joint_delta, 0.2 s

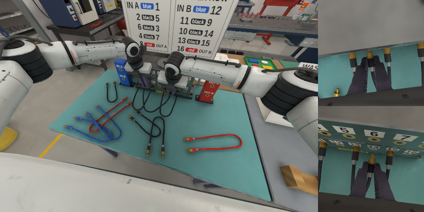R joints 85 5 -94 72 66 -75 78, 590 24 922, 38 2 -92, -11 -99 -7, 15. L joints 91 31 -101 72 88 -66 36, 626 182 923, 25 -9 -96, -11 -99 7, 15. Torso joints 398. Base. Head 10 52. Camera 143 13 1360, 61 11 -79, 17 -98 0

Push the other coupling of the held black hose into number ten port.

R499499500496501501497486 L497496502489496509495486 B500500500 E500500
